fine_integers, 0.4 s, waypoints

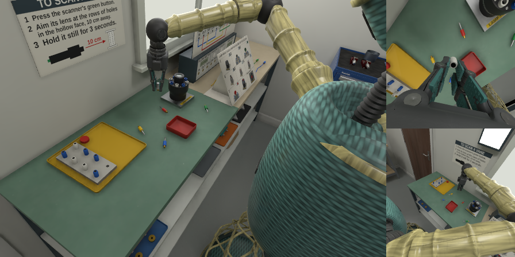R 715 -205 216, 0 0 -100, -87 -49 0, 15. Camera 214 503 743, 30 -69 -66, -87 -48 10
71505,-20491,21594,-27075,15847,11,1540

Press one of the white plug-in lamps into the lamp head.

72432,-36909,22160,-25681,18110,9,0
